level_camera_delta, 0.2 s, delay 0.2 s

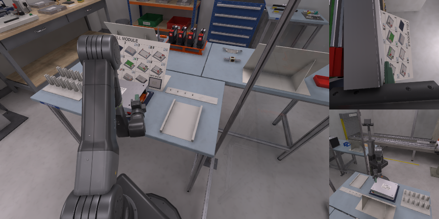R -157 591 632, -14 3 99, -6 -100 2, 2. Base. Head -50 48. Camera 667, 0 74 67, 100 0 0

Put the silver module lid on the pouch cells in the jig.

R500511500500500499518 B500500500 E500500
